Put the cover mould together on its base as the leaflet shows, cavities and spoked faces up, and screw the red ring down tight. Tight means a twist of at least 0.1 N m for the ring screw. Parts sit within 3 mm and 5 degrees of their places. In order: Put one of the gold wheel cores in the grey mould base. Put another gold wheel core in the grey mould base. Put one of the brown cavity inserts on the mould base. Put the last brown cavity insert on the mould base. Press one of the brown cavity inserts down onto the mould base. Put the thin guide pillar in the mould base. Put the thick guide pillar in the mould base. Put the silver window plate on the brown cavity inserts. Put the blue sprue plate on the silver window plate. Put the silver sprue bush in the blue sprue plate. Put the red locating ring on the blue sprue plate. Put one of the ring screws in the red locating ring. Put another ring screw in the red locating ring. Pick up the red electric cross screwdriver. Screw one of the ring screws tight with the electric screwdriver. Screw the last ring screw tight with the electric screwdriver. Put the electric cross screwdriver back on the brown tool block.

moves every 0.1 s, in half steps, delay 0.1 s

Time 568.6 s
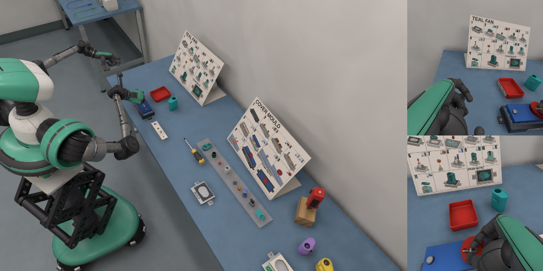C551 R407791556485583554599512510000t515536624i516558625m507544570r490541562l478539556e412767448 L363773602549567444425500434030t516484607i516422608m506457574r490460566l478461559e285730539

R501492508473476489500
R501494508473476489500
R499494510473476487500t501503500
R499496508475474486500
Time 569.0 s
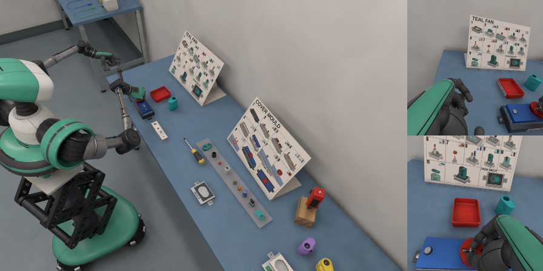C551 R407790557483593532596509526000t515536624i516558625m507544570r490541562l478539556e412760455 L363773602549567444425500434030t516484607i516422608m506457574r490460566l478461559e285730539

R499494508477476486500e503466528
R501496506485486491500
R500498502
hold
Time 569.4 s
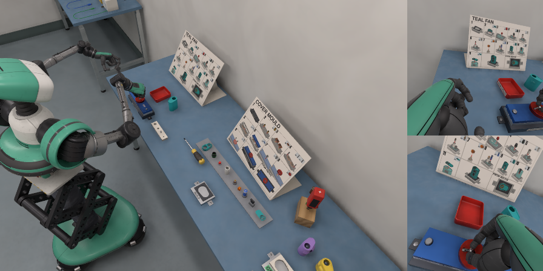C551 R407789558486598517592507537000t515536625i516558625m507544570r490541562l478539556e413755459 L363773602548567444425500434030t516484607i516422608m506457574r490460566l478461559e285730539

hold
hold
R500498504491490495500
R499496508481482490500
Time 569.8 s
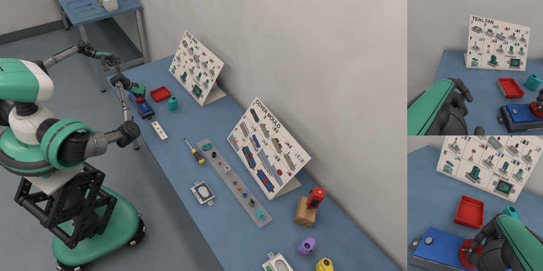C551 R407789558486598516592507538000t516536625i516558625m507544570r490541562l478539556e413755460 L363772602549567444425500434030t516484607i516422608m506457574r490460566l478461559e285730539

R497494510477478486500
R495494509476478484500
R495496509478476484500
R495496509478476484500
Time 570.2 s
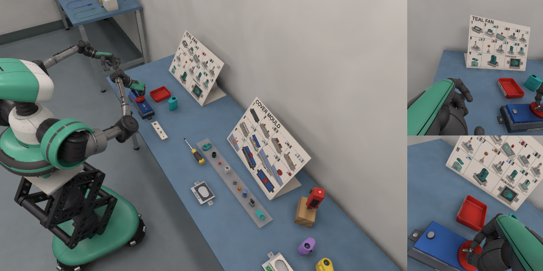C551 R407788559494600499586506551000t516536625i516558625m507544570r490541562l478539556e409748466 L363773602549567444425500434030t516484607i516422608m506457574r490460566l478461559e285730539

R495498507478478482500
R493500507478478480500e480466524
R493502507480478480500e484462524
R493500507482478482500e486462521
